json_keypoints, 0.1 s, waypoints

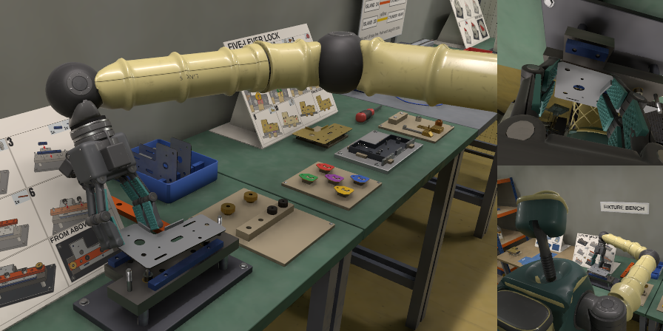R 724 180 129, -53 8 -84, -14 -99 -1, 62. Camera 186 718 594, 47 -77 -42, -84 -54 5
{"arm": {"points": [788.5, 170.3, 230.3, 730.4, 221.3, 129.7, 718.4, 139.7, 129.0]}}

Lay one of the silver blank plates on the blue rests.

{"arm": {"points": [788.4, 176.6, 216.8, 724.5, 218.5, 117.4, 719.0, 146.1, 116.9]}}
